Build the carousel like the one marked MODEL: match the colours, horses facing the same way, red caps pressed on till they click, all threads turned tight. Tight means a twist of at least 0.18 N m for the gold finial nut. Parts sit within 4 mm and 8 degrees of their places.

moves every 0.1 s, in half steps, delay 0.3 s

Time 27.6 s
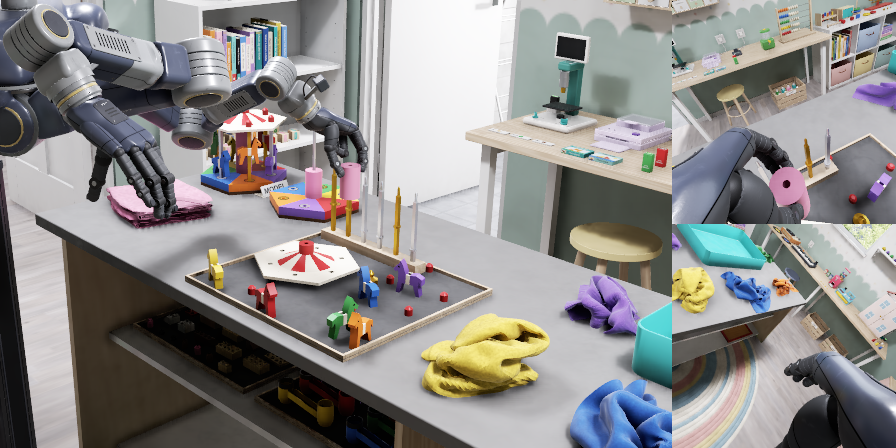C521 R431605556501600500593499463096t515488623i521606624m504606625r487607622l472604602e452579621 L506646730526591468423500436034t515478624i523430625m506429625r490457556l478459551e426639773

L485474596e440494541
L485476598e440494537
L483478598e442492535
L483478598e444490531
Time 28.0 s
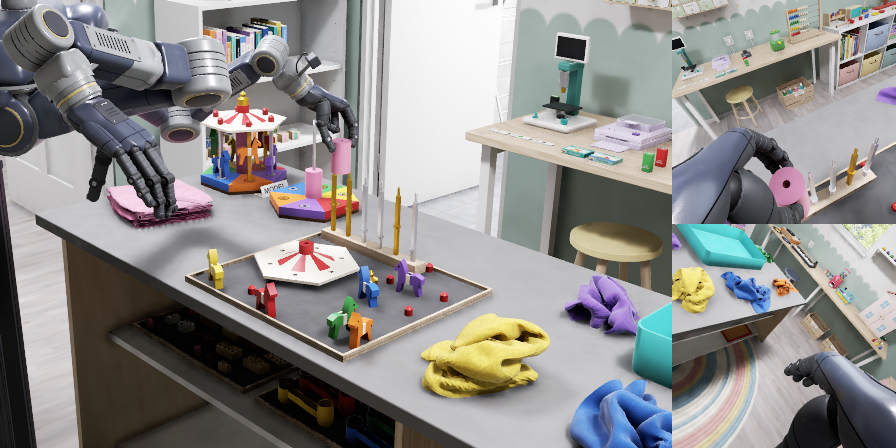C521 R431605557501600500593499463096t515488623i521606624m504606625r487607622l472604602e452579621 L502639752526591469423500436034t515478624i523430625m506429625r490457556l478459551e417638782

L485476598502500502500e446488529
L485476598e448486527
L483478598e446486527
L483482598
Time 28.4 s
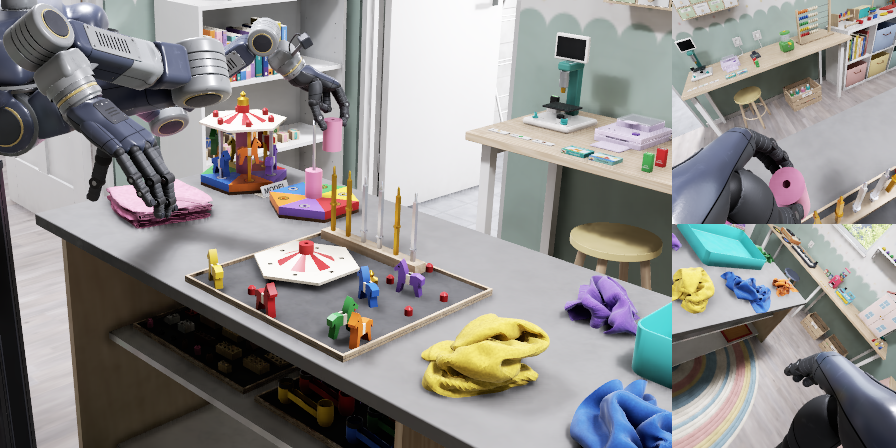C521 R431605557501600500593499463096t515488623i521606624m504606625r487607622l472604602e452579621 L497633774525592469423500437034t515478624i523430625m506429625r490457556l478459551e408635788

L485486600
L485494600
L483500596e454488517
L485502586
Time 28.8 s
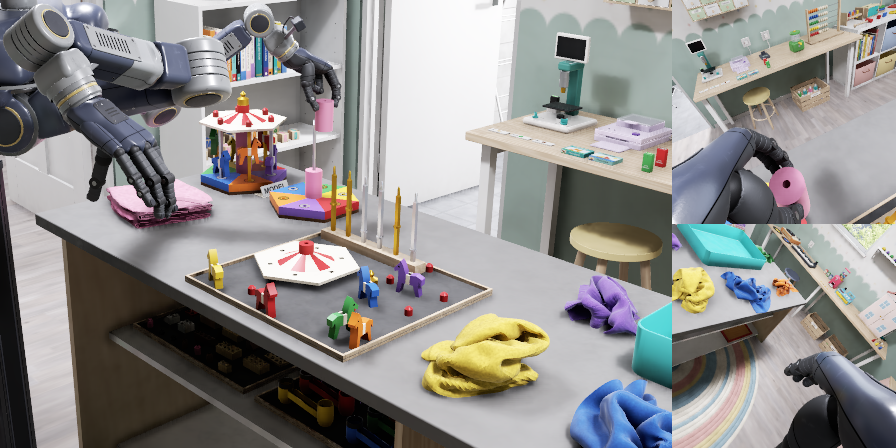C521 R431605557501600500593499463096t515488623i521606624m504606625r487607622l472604602e452579621 L492629796525592469423500437034t515478624i523430625m506429625r490457556l478459551e402631793

L489504570
L493504550502500500500
L500504526
Lt500483496
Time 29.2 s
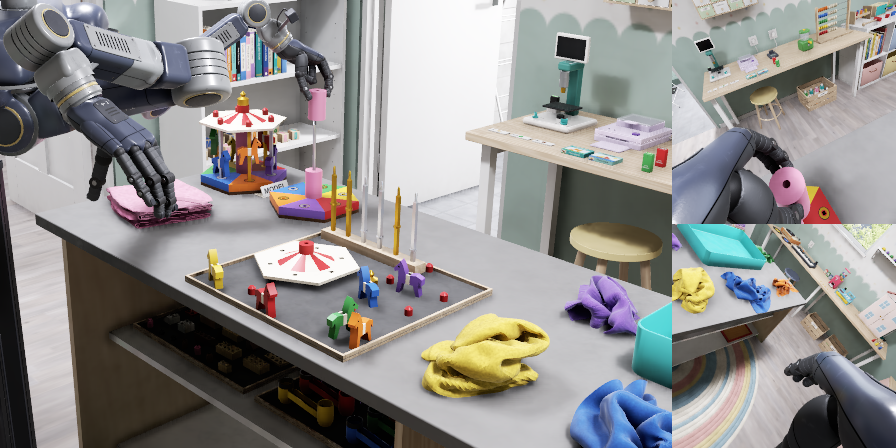C521 R431605557501600500593499463096t515488623i521606624m504606625r487607622l472604602e452579621 L488628816525592469423499437034t515478624i523430625m506429625r490457556l478459551e399627796

hold
hold
L502506498
L502512498
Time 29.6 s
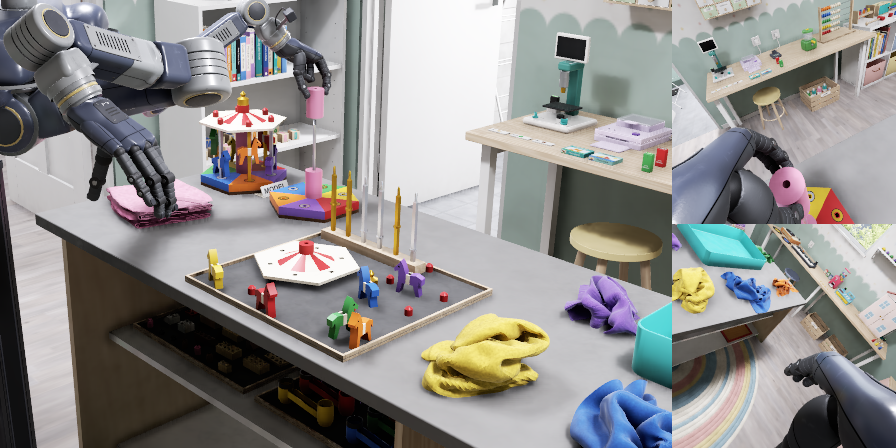C521 R431605557501600500593499463096t515488623i521606624m504606625r487607622l472604602e452579621 L487628822525592470422500437034t515478624i523430625m506429625r490457556l478459551e399626797

L502518498
L504520500
L504528500
L504540500
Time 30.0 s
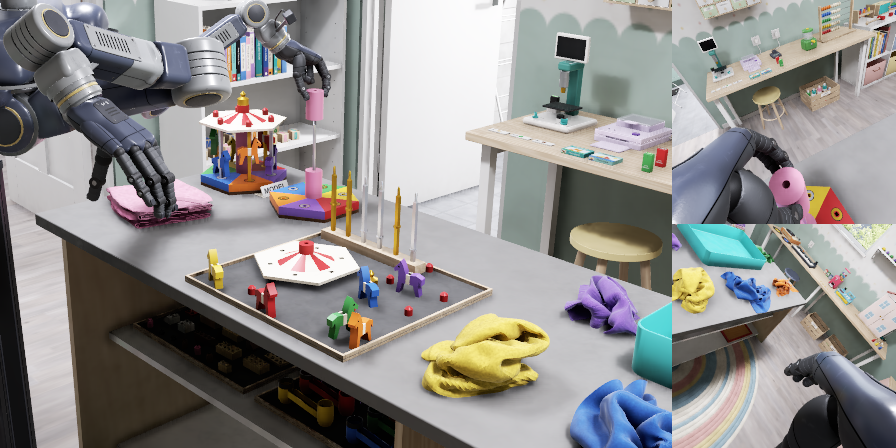C521 R431605557501600500593499463096t515488623i521606624m504606625r487607622l472604602e452579621 L487630821525592470423500437034t514478624i523430625m506429625r490457556l478459551e398627796

L504554500e460532492
L504574500
L506576500
L504574500t503486497i499508499m500506499
